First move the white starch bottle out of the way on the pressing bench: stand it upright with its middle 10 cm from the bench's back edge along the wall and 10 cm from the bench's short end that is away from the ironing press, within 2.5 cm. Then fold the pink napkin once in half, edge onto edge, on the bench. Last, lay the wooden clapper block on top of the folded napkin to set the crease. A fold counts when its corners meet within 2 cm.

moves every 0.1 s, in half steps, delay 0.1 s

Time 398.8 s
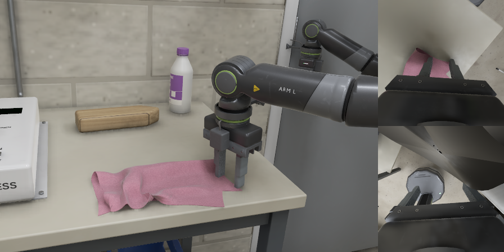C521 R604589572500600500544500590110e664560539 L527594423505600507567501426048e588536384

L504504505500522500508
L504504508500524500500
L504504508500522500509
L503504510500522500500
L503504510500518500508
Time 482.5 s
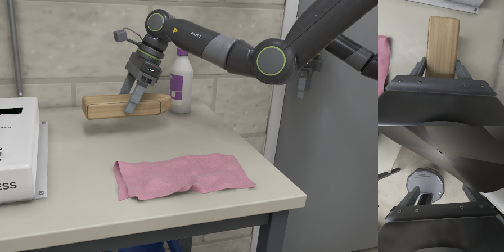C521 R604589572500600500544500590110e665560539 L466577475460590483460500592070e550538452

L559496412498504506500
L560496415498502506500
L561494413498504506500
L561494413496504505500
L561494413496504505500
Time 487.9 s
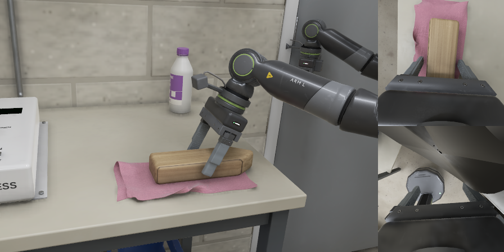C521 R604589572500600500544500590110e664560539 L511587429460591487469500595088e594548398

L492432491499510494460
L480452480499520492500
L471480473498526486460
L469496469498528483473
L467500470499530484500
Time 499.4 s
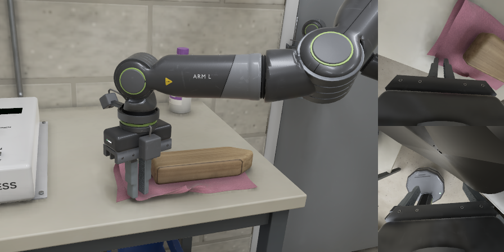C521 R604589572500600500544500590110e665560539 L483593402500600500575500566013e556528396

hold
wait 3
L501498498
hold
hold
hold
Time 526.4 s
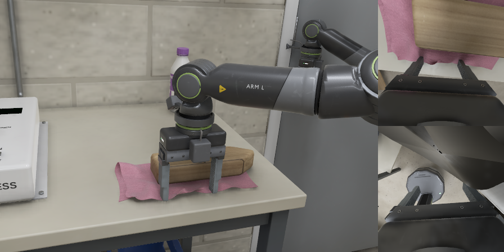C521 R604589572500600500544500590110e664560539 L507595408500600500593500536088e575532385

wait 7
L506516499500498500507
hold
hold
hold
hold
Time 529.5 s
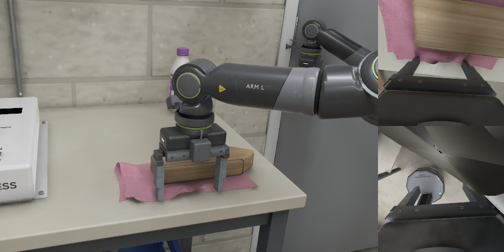C521 R604589572500600500544500590110e664560539 L507594408500600500593500537108e576531384

L504462501
L503468502
L503482502
hold
L503498500
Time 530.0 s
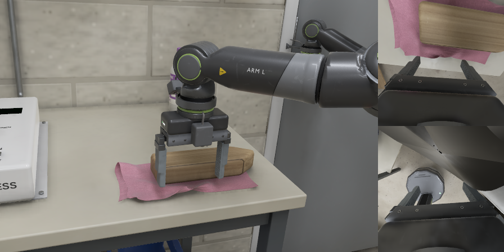C521 R604589572500600500544500590110e664560539 L507587408500600500593500537104e575527380

hold
hold
L503498500500500500503
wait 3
L479500494499502502460
L461502488499504502460
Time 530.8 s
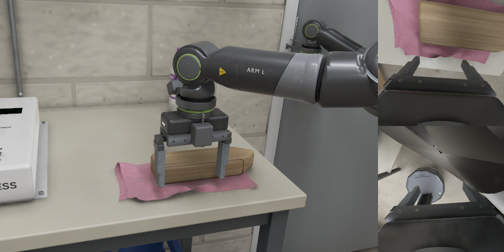C521 R604589572500600500544500590110e664560539 L507587407500600500593500537107e575527380

L473502492500504500460
L487500498500502500460
L466502489499504502460
L440506480500506503460
L446518485500506500460
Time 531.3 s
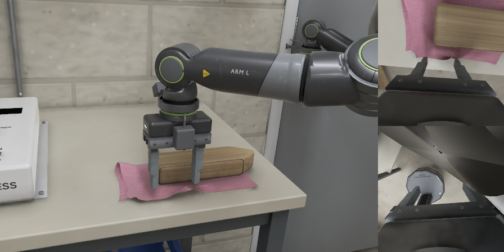C521 R604589572500600500544500590110e664560539 L498588404500600499594500534061e568527385

L469526491500504500471
L488526496
L500522497
L500512497
L495504496
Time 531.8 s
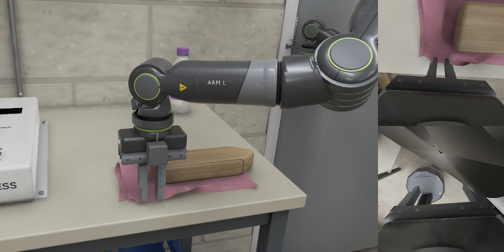C521 R604589572500600500544500590110e665560539 L489595402500600500595500531018e562529392

L492504497
L490504497
L491504498
L494504498
hold
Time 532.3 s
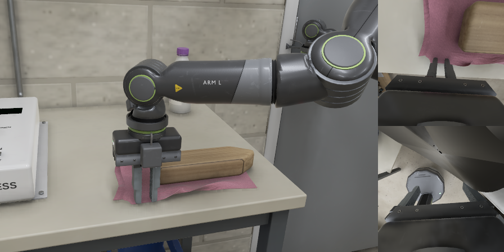C521 R604589572500600500544500590110e664560539 L487595401499600500595500531017e559528393

L501504498
hold
hold
L503498500
L506492499
L509480502
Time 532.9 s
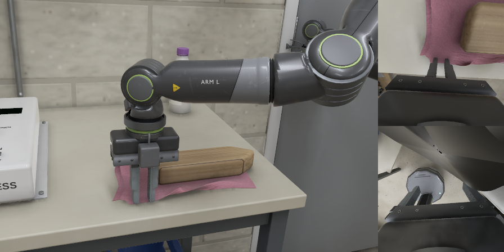C521 R604589572500600500544500590110e664560539 L486594401499600500595501531018e558528394

L513464502
L515460504
L514468505
L508480503
hold
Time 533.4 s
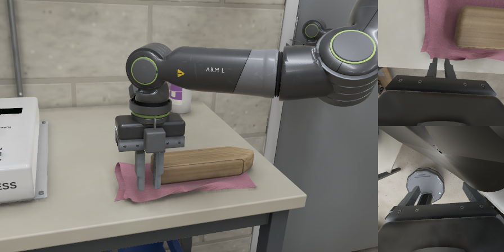C521 R604589572500600500544500590110e665560539 L488587401500600500595501531018e561526389

hold
hold
L523498510500500500495
L544500518
L563500526499502502500
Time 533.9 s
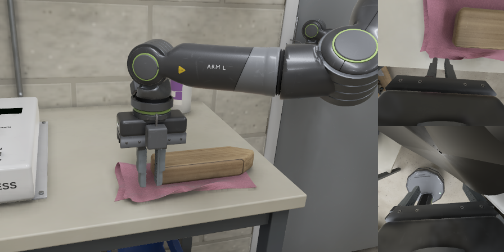C521 R604589572500600500544500590110e665560539 L490587402500600500595500531018e562526388

L580500533
L589500538501502498500
L589500538501502498500
L591502539501504498500
L589504538
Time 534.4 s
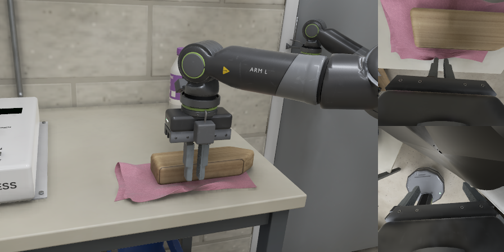C521 R604589572500600500544500590110e665560539 L511587411499600499596501529013e578529380

L583506533
L572512527500502500500
L553520520
L533526513
L516528505
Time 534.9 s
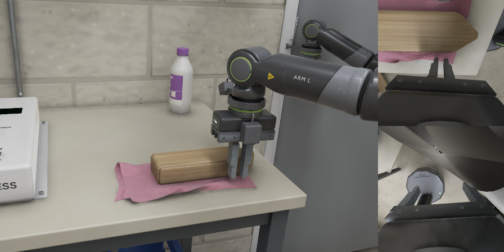C521 R604589572500600500544500590110e664560539 L531590419499600500596501527013e592534379

L506524502
L508512503
L513506502
L515506504
L518506503
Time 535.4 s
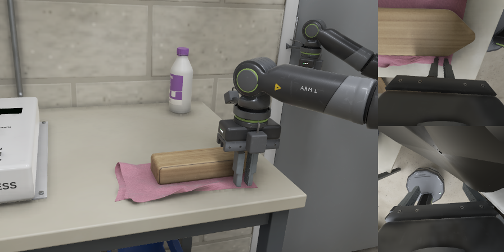C521 R604589572500600500544500590110e664560539 L534595420499600500596501527013e596537382

L518506503
L518506503
L513506502
hold
hold
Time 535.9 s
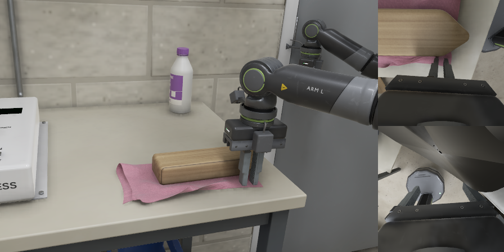C521 R604589572500600500544500590110e664560539 L536595421499600500596501527012e598537382

L506500499
L504494498
L492476497
L476460492500500500523
L449464481500504500500
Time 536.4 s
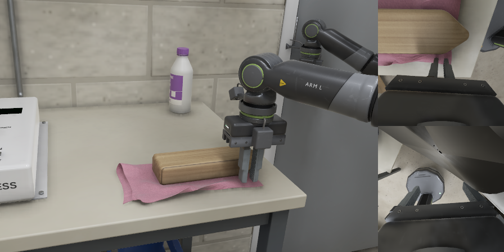C521 R604589572500600500544500590110e664560539 L535591421500600500596500527013e597536380

L425476470500506500500
L409486464500508500500
L406494461500510500500
L407496460500510500500
L407494460499510502500
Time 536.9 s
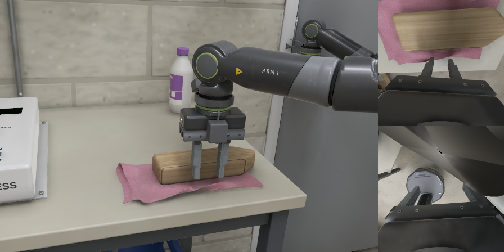C521 R604589572500600500544500590110e664560539 L512587411501600500598499520036e580529379

L411496462499510502500
L418498466499508502500
L437498474499506502500
L458496483499504502500
L482496491
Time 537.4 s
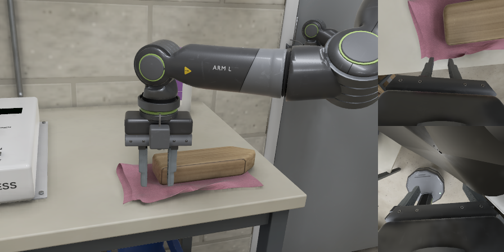C521 R604589572500600500544500590110e665560539 L491587402501600500599499513036e563526387

L497498498499502502500
hold
hold
L506504499500486500477
L510508497500476500500
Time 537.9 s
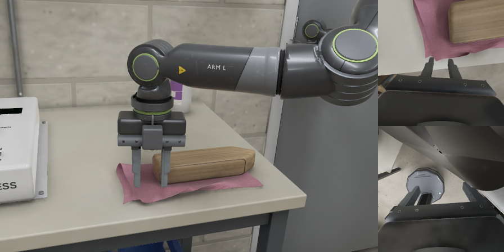C521 R604589572500600500544500590110e665560539 L489587401500600500599500513036e561526388

L508506499500484500500
L506502499500492503500
L507504498499484502500
L510510497500474500500
L511518496500472500500
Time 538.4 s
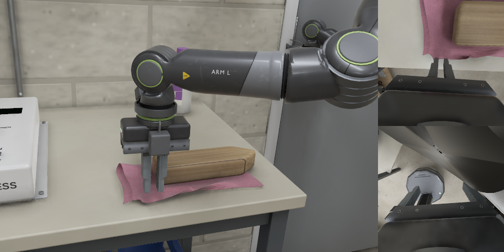C521 R604589572500600500544500590110e665560539 L491589400500600500595500531013e563526388

L509522494500478500500
L506520495500488500500
L504518498
L498510499
L494502498
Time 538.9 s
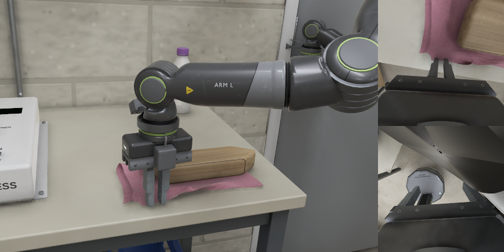C521 R604589572500600500544500590110e665560539 L492595399500600500590500543013e564528389

L490504497
L490502497
L490502497
L491502498500500500500
L496502499
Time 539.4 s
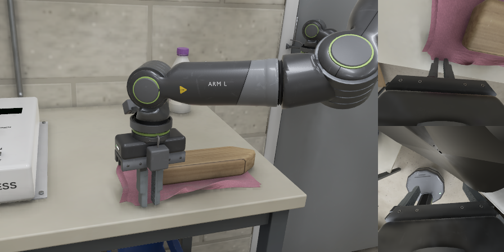C521 R604589572500600500544500590110e664560539 L488595398500600500590500543012e561528391

hold
hold
L496502499
L491502498
L488502499
L490502500
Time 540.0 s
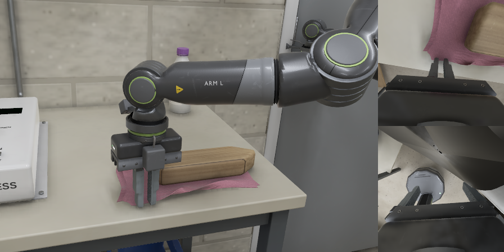C521 R604589572500600500544500590110e664560539 L487595398500600500590500543012e559527392

L496502499
hold
hold
L501498498
L503492500
L510478503
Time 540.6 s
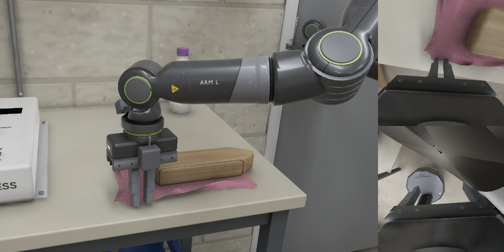C521 R604589572500600500544500590110e664560539 L485594398500600500590500543012e558527393

L524464508500500500509
L551466519500496500500
L575476527500492500500
L586486532500492500500
L589494535500492500500
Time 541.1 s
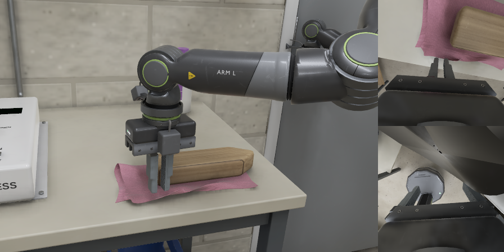C521 R604589572500600500544500590110e665560539 L495588401499600500589501546013e567526385

L591500536501490498500
L592500537501490498500
L592500537500490500500
L591500536502490501500
L585498534503490500500
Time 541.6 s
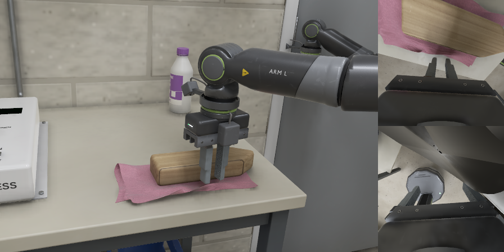C521 R604589572500600500544500590110e664560539 L520588411499600499584501554022e584528376

L577498531501492498500
L557500524498494499500
L540500517500496500500
L521498509501498498500
hold
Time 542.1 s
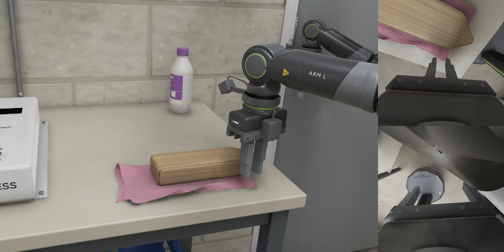C521 R604589572500600500544500590110e664560539 L537588419499600500580501560022e596531375

hold
L507502500501512498491
L514506501501524498500
L517508500501530498500
L517508500501532496500
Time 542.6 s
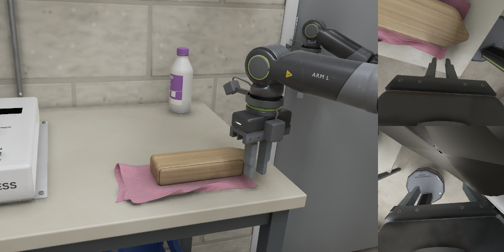C521 R604589572500600500544500590110e664560539 L539589419501600501585499552022e598531375

L518508499501534496500
L516508499502534497500
L514510501502528497500
L513514500500522497500
L508518499498514499500
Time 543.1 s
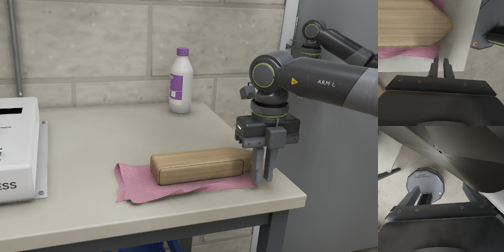C521 R604589572500600500544500590110e664560539 L543591419505600502597495524013e600532376

L504518501500504500500
L506510502
L510502503
L513504502
L513504502
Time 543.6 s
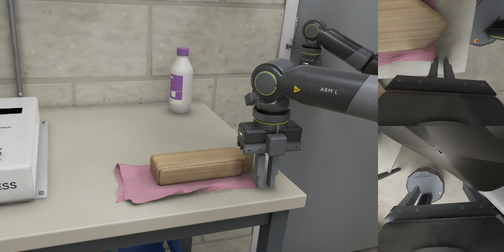C521 R604589572500600500544500590110e664560539 L545594419505600501598495518013e602534378

hold
hold
hold
L506498499
L506490499
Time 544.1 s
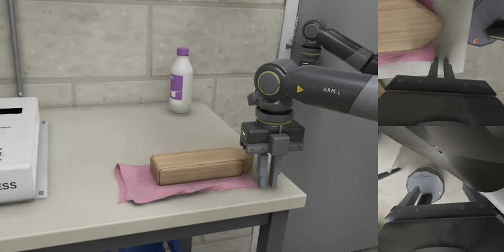C521 R604589572500600500544500590110e664560539 L546594419505600501598495518013e603534378

L503470500499500504500
L496452499500500507500
L469452491498498506500
L436460479499494504500
L413468472500494503500
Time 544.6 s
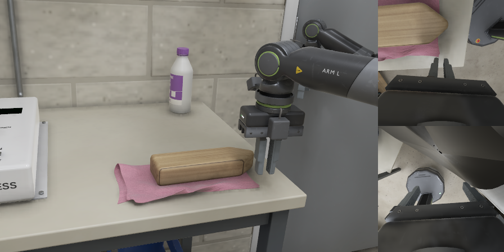C521 R604589572500600500544500590110e664560539 L541585418501600500598499520013e599528373

L407476470500494500500
L405482470500494500500
L405484470499494502503
L406490469
L407498467499502502500
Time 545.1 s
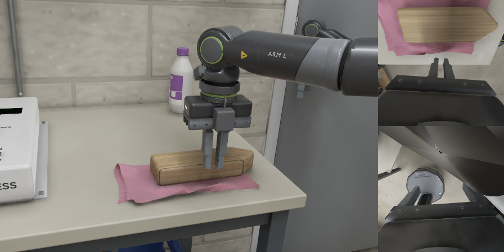C521 R604589572500600500544500590110e664560539 L514580409500600500597500525013e580521373

L405508466499506502500
L407514467499510502500
L411516468499510502500
L419514471499508502500
L437510477499508502500
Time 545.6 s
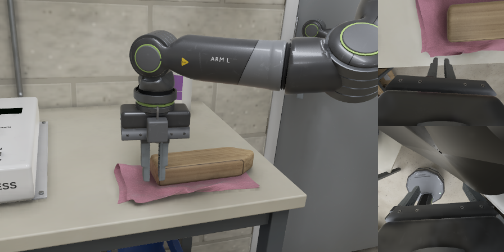C521 R604589572500600500544500590110e664560539 L488583399501600501598499519016e562523385

L459508484499506502500
L483504492
hold
L503498500
hold
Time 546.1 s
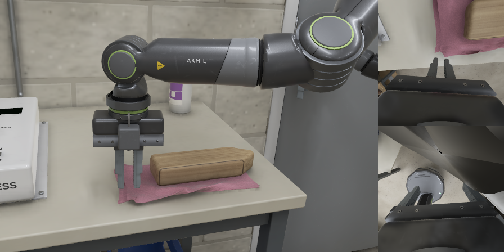C521 R604589572500600500544500590110e665560539 L480585396500600500599500516016e553522393

hold
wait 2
L506512505500500500524
L510526507
L510532507500502500500
L506528505
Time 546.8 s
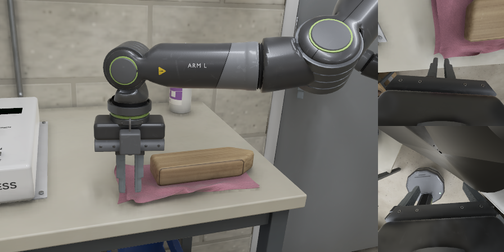C521 R604589572500600500544500590110e665560539 L481588397500600500599500516016e553524394

L505522504
L503516502
L503512500
L503508500
hold
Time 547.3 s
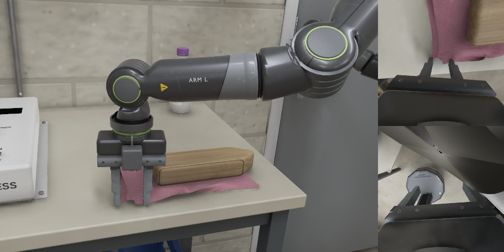C521 R604589572500600500544500590110e665560539 L481595397500600500599500515040e553526397

hold
hold
L504502501500500500495
hold
hold
hold
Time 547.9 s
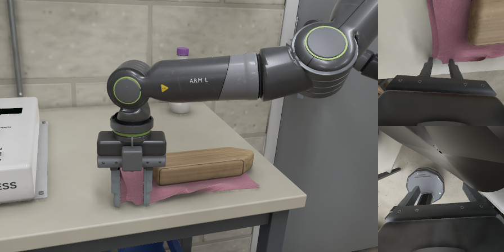C521 R604589572500600500544500590110e664560539 L481595397500600500599500515038e553526397

hold
hold
L504502501500500500496
L506502502
L506502502500502500497
L509502502
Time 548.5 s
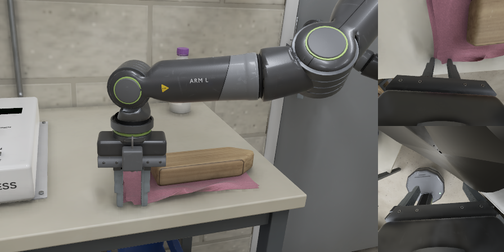C521 R604589572500600500544500590110e664560539 L481595397500600500599500515031e554526397

L509502502500502500500
L509502502500502500500
L509502502500502500500
hold
hold
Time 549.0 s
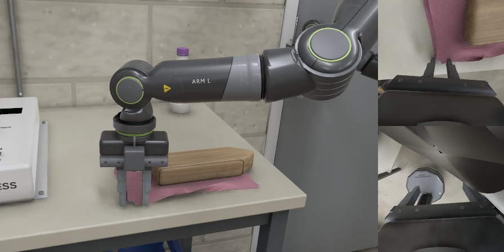C521 R604589572500600500544500590110e664560539 L482595398500600500599500513028e555526396

hold
L504502501500500500495
hold
hold
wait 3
L504502501500500500496
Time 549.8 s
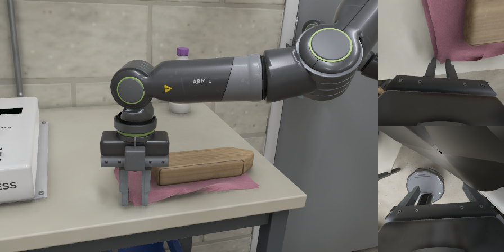C521 R604589572500600500544500590110e664560539 L483595398500600500599500513023e555526396

L507502500500502500500
L507502500500502500495
L508502499500502500500
L507502500
L510502500498504499500
